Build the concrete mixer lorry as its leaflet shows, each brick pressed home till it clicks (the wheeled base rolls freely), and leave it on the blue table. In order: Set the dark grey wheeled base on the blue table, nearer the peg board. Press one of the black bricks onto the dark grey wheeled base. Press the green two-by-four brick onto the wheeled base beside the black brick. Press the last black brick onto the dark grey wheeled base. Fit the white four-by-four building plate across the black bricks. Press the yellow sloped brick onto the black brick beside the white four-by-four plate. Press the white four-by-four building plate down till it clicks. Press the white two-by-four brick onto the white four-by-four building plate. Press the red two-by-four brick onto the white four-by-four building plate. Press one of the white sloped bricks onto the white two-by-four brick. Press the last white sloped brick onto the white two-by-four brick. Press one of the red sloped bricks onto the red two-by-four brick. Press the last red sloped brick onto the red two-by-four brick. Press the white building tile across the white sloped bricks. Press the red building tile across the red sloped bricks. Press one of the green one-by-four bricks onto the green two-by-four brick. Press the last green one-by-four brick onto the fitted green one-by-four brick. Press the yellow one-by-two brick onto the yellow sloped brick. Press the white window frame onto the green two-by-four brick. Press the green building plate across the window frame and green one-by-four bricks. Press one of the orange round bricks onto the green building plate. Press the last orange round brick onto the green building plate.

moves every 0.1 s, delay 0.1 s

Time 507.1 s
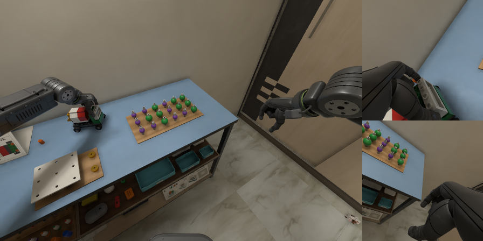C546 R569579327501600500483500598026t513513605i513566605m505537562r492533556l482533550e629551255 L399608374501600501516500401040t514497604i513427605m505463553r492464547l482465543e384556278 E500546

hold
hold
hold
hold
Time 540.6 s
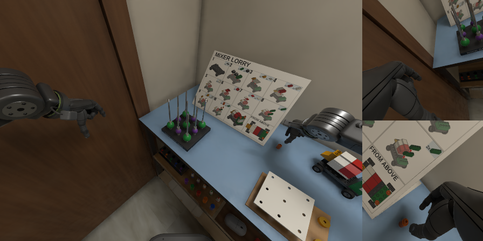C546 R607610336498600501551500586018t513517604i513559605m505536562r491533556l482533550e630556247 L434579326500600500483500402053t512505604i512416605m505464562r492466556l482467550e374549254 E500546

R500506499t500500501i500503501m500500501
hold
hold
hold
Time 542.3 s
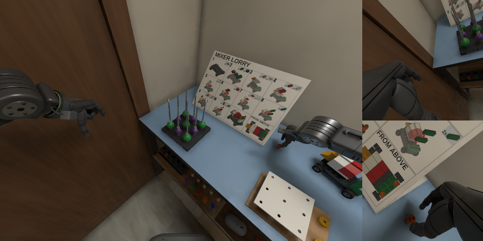C546 R607619336500600500548500588017t513519605i513560606m505536563r492533556l483532550e629558249 L434579326500600500483500402053t512505604i512416605m505464562r492466556l482467550e374549254 E500546

R499516499
hold
R500504499
hold
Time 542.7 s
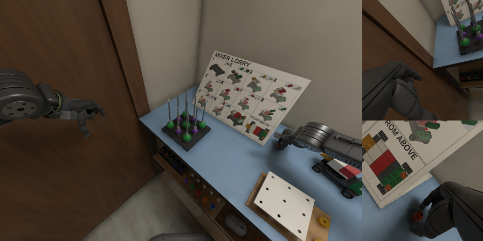C546 R607624336500600500548500588017t513519605i513560606m505536563r492533556l483532550e629560250 L434579326500600500483500402053t512505604i512416605m505464562r492466556l482467550e374549254 E500546

hold
hold
Rt500504500i500497500
Rt500507500i500494500
hold
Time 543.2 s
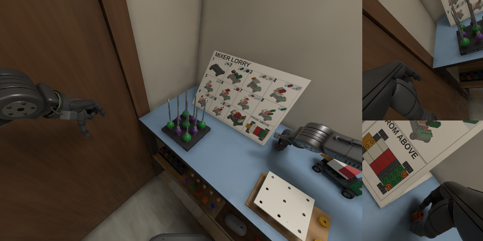C546 R607624336500600500548500588015t513520605i513559606m505536563r492533556l483532550e629560250 L434579326500600499483500402053t512505604i512416605m505464562r492466556l482467550e374549254 E500546

Rt500506500i500494500
Rt499506500i500494500
Rt499505500i500494500
Rt500503499i500498499
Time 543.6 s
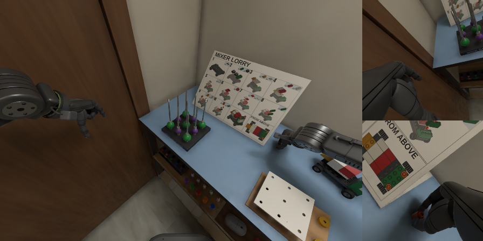C546 R607624336500600500548500588005t513527605i513553606m505536563r492533556l483532550e629560250 L434579326500600500483500402053t512505604i512416605m505464562r492466556l482467550e374549254 E500546

Rt501507497i501493497m500500499r499500499
Rt501512495i502488495m500500497r499500498l500500498
Rt502516494i503484494r500500497
Rm500500497
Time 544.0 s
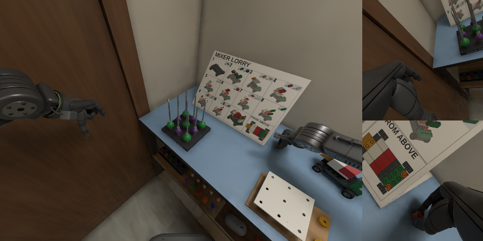C546 R607624336500600500548500588003t513528604i513551605m505537561r491533554l482532549e629560250 L434579326500600499483500402053t512505604i512416605m505464562r492466556l482467550e374549254 E500546

Rm500500497r500500498l501500498
Rr500500498
Rm500500497r500500498l501500498
hold
Rm500500497r500500498l500500498
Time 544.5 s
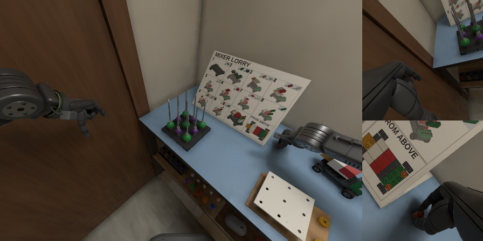C546 R607624336500600500548500588003t513528604i514551605m505537557r492533551l483532546e629560250 L434579326500600500483500402053t512505604i512416605m505464562r492466556l482467550e374549254 E500546

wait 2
R500496499m500501498r500501498l500501499
R501491498
R505478490501495500500
R510465479500490500500
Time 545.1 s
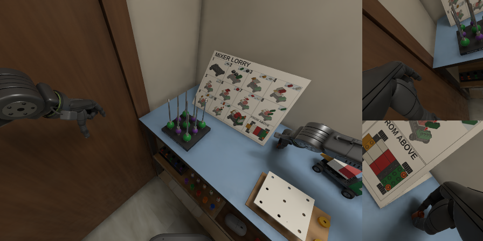C546 R607624336500600500548500588003t513528604i514551605m505537553r492534549l482533544e629559250 L434579326500600499483500402053t512505604i512416605m505464562r492466556l482467550e374549254 E500546

R515460467500484500500
R519460457500480500500t502515495r499501499l500501499e502461443
R522464452500477500500e497461437
R524466450500476501500e492463434
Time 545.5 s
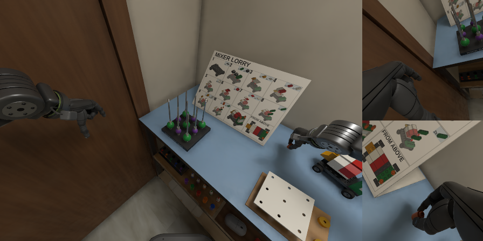C546 R611613328501600500535500594003t513528604i514551605m505538553r492534548l482534544e631550238 L434579326500600499483500402053t512505604i512416605m505464562r492466556l482467550e374549254 E500546

R524467450500475501500
R524467450500475501500
R524466450500475501500
R526467451500475500500e480485449
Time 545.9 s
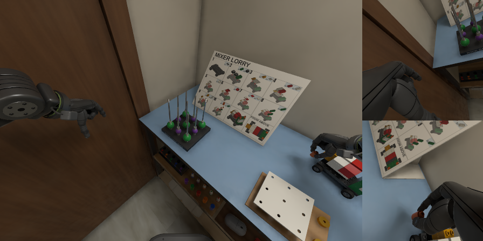C546 R619603313501600500510500600003t513528604i514551605m505538553r491535547l482534543e628539219 L434579326500600499483500402053t512505604i512416605m505464562r492466556l482467550e374549254 E500546

R530472453500475500500e483500456
R535479456500475501500
R542489461500476501500
R546498468500477502500
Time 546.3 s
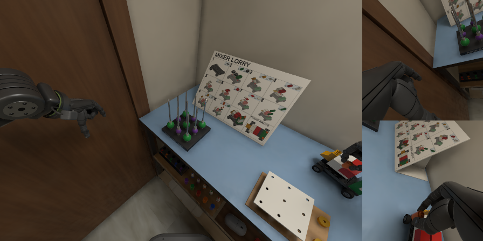C546 R628594299501600500484501599003t513529604i514551605m505538553r491535547l482534543e622536205 L434579326500600499483500402053t512505604i512416605m505464562r492466556l482467550e374549254 E500546

R545505476500480501500t503515495r500501499l500501499
R539509484500484501500
R527508490500490500500
hold
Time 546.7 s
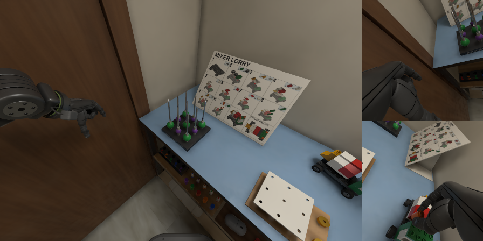C546 R641595290500600500463500593003t514529604i514551605m505538553r491535547l482535543e622543203 L434579326500600500483500402053t512505604i512416605m505464562r492466556l482467550e374549254 E500546

hold
hold
hold
hold
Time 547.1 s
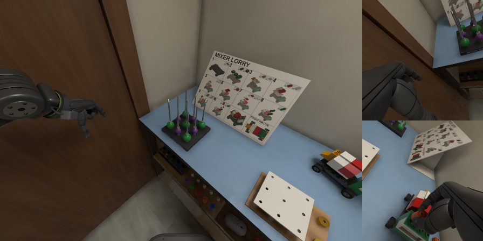C546 R645596289500600500459500591003t514529604i514551605m505538553r491536547l482535542e623544204 L434579326500600500483500402053t512505604i512416605m505464562r492466556l482467550e374549254 E500546

R501503498500500499500
R502507498500500498500
R502509497
R501508498
R500507499
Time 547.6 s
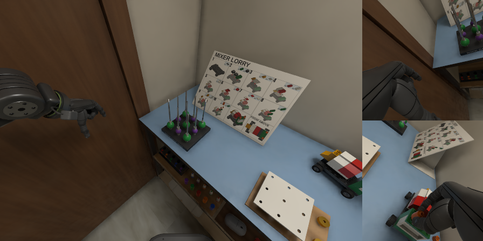C546 R646598289501600500459501591003t514529604i514551605m505538553r491536547l482535542e623544204 L434579326500600500483500402053t512505604i512416605m505464562r492466556l482467550e374549254 E500546

R499506499
R499506499
R499505499
R500506499
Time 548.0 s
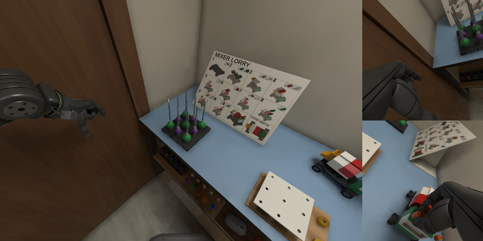C546 R646600289502600500459501591003t514529604i514551605m505538553r491536547l482535542e623544204 L434579326500600500483500402053t512505604i512416605m505464562r492466556l482467550e374549254 E500546

R500507499
R500507499
hold
hold
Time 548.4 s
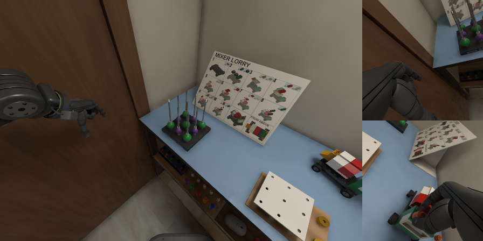C546 R646600289502600500459500591003t514528604i514551605m505538553r491536547l482535542e624545205 L434579326500600500483500402053t512505604i512416605m505464562r492466556l482467550e374549254 E500546

hold
hold
hold
hold
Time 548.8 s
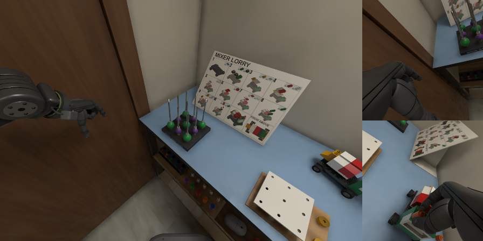C546 R646601289502600500459501591003t514528604i514551605m505538553r491536547l482535542e624545205 L434579326500600500483500402053t512505604i512416605m505464562r492466556l482467550e374549254 E500546

R500501499t501507498i501493498
R500499499t499500500i500499500
Rt500499500i500501500
Rt500498500i500502500
R500499500t500498500i500502500
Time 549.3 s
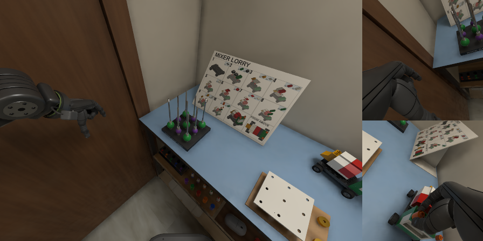C546 R646601289502600500459501591005t514527605i514552605m505538553r491536547l482535542e623545204 L434579326500600500483500402053t512505604i512416605m505464562r492466556l482467550e374549254 E500546

R500497500t500498500i500503500
R500489500t500493500i500507500m500499503r500500502l500499503
R501481500500499499500t499493500i499506500m500499506r500499503l500499502
R509475507502498495500m500498506r500498506l501498505
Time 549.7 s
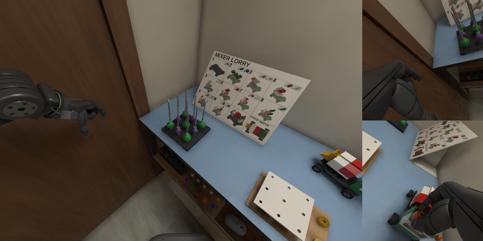C546 R646600289502600500459501591010t514524605i514556605m505537553r491536547l482535543e623545204 L434579326500600500483500402053t512505604i512416605m505464562r492466556l482467550e374549254 E500546

R518475516505496491500m500500505l501498503
R530488526508494486500t499499500m500500504l501499504
R538504534509492483500r500500502l500500503
R542522538510492483500r500500502
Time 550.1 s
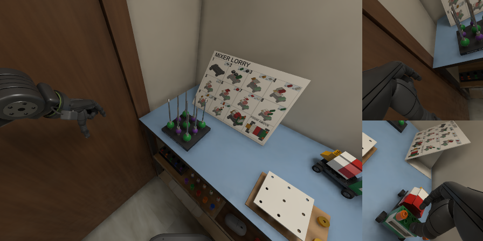C546 R651594293509600504456501590017t513519605i513560605m505536560r492534553l482533547e625544207 L434579326500600500483500402053t512505604i512416605m505464562r492466556l482467550e374549254 E500546

R542535538509492483500
R539540535509494485500r500500502
R535542530507495487500
R530540526507496489500
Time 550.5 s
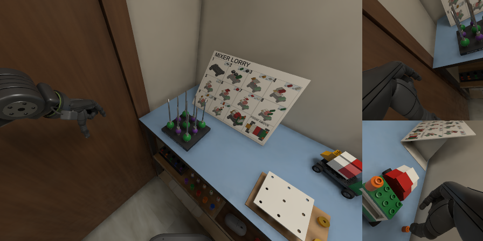C546 R664602305524596515448500585017t513518605i513560605m505536562r492534555l482533550e628549218 L434579326500600500483500402053t512505604i512416605m505464562r492466556l482467550e373549254 E500546

R526536521505497491500
R518525514504498493500
R510514508
hold
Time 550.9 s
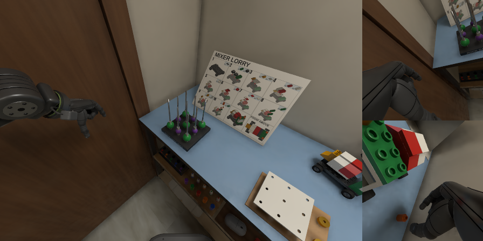C546 R673613313532592522445500583017t513518605i513560605m505536562r492534556l482533550e630553229 L434579326500600500483500402053t512505604i512416605m505464562r492466556l482467550e373549254 E500546

hold
hold
hold
hold
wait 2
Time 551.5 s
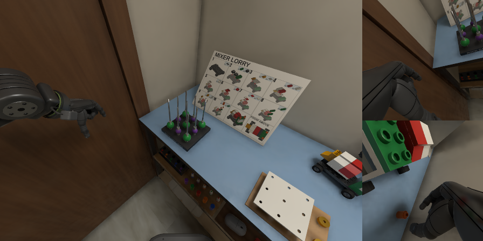C546 R674615314534591523444500583017t513518605i513560605m505536562r492534556l482533550e630553230 L434579326500600499483500402053t512505604i512416605m505464562r492466556l482467550e373549254 E500546

R498500499
hold
hold
R499499499
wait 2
R499506500
R499513501
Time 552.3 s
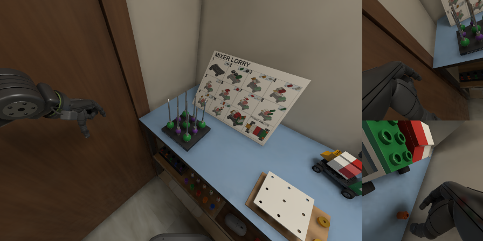C546 R674615314534591523444500583017t513518605i513560605m505536562r492534556l482533550e630553230 L434579326500600500483500402053t512505604i512416605m505464562r492466556l482467550e373549254 E500546

R499520501
R500523500
R500520500500499500500
R500515499
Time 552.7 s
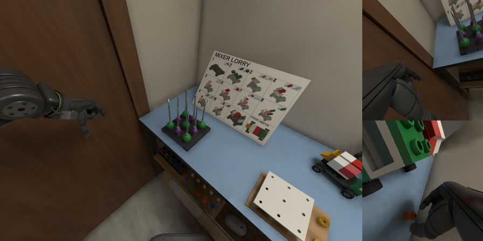C546 R673621314534591523444500583017t513518605i513560605m505536562r492534556l482533550e630554232 L434579326500600500483500402053t512505604i512416605m505464562r492466556l482467550e373549254 E500546

R499508499
R499503499500500500500
hold
hold
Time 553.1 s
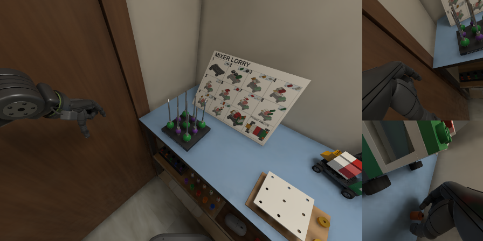C546 R674624314534591523444500583017t513518605i513560605m505536562r492534556l482533550e631554234 L434579326500600500483500402053t512505604i512416605m505464562r492466556l482467550e373549254 E500546

Rt500503500i500498500
Rt500505500i500496500
Rt500505500i500496500
Rt500505500i500495500
Rt500504500i500495500
Rt500504500i500495500
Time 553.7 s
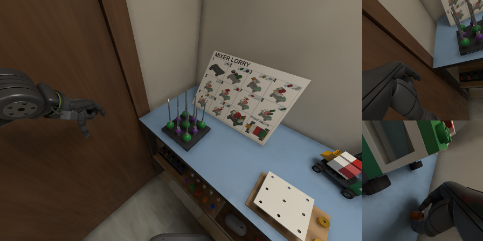C546 R674624314534591523444500583011t513523605i513557605m505536562r492534556l482533550e631554234 L434579326500600499483500402053t512505604i512416605m505464562r492466556l482467550e373549254 E500546

Rt500504500i500495500
Rt500505500i500495500
Rt500503499i500497499
Rt500508497i501492497m500500499r500500498l500500499
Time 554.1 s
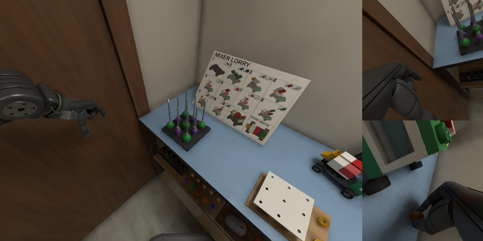C546 R674624314534591523444500583005t513526605i513552606m505536562r492534556l482533550e631554234 L434579326500600500483500402053t512505604i512416605m505464562r492466556l482467550e373549254 E500546

Rt501514495i502486495m500500497l500500498
Rt501515495i502486495r500500497l501500498
Rt502515495i503485495m500500497l501500498
Rm500500497r500500498l501500498
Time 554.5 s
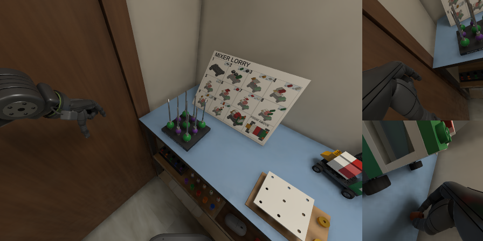C546 R674624314534591523444500583003t512527604i513550605m506536560r492534554l482533548e630554234 L434579326500600499483500402053t512505604i512416605m505464562r492466556l482467550e373549254 E500546

Rr500500498
Rm500500497r500500498l500500498
hold
Rm500500497r500500498l500500498
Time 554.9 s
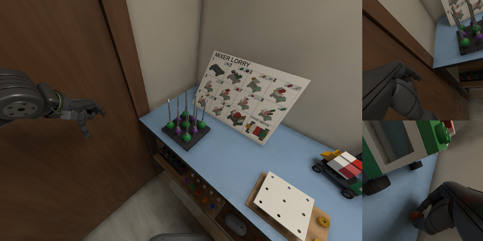C546 R674624314534591523444500583003t513528604i515550606m506536556r492533551l482533546e631554234 L434579326500600500483500402053t512505604i512416605m505464562r492466556l482467550e374549254 E500546

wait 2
R499497499m500501499r500501498l500501499
R499492498
R497477494500501500500
R494461488500503500500
